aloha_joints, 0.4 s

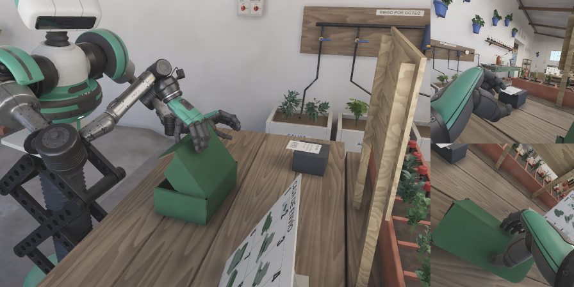R joints 73 23 -60 109 42 -105 66, 493 -12 970, -10 0 -99, 99 -2 -10, 62, tips 15 9 125, 21 86 125, 4 86 125, -12 86 122, -28 88 109. L joints 18 48 -43 122 -49 -72 133, 545 227 922, 90 -10 -42, -36 -73 -58, 33, tips 15 -23 124, 21 -71 125, 4 -71 125, -13 -71 122, -28 -73 110. Torso joints 232. Base. Camera 916 -908 1406, -33 85 -41, 93 36 0
[0.322, 0.839, -0.758, 2.123, -0.859, -1.264, 2.313, 0.35, 0.015, -0.023, 0.124, 0.021, -0.071, 0.125, 0.004, -0.071, 0.125, -0.013, -0.071, 0.122, -0.028, -0.073, 0.110, 1.282, 0.402, -1.055, 1.898, 0.731, -1.827, 1.160, 0.65, 0.015, 0.009, 0.125, 0.021, 0.086, 0.125, 0.004, 0.086, 0.125, -0.012, 0.086, 0.122, -0.028, 0.088, 0.109, 0.232, 0.000, 0.000, 0.000]

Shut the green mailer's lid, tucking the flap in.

[0.363, 0.868, -0.772, 2.083, -0.856, -1.207, 2.208, 0.35, 0.015, -0.023, 0.124, 0.021, -0.071, 0.125, 0.004, -0.071, 0.125, -0.013, -0.071, 0.121, -0.028, -0.073, 0.109, 1.282, 0.402, -1.056, 1.898, 0.729, -1.825, 1.160, 0.63, 0.015, 0.011, 0.124, 0.021, 0.085, 0.126, 0.004, 0.086, 0.125, -0.013, 0.086, 0.122, -0.028, 0.088, 0.109, 0.232, 0.000, 0.000, 0.000]
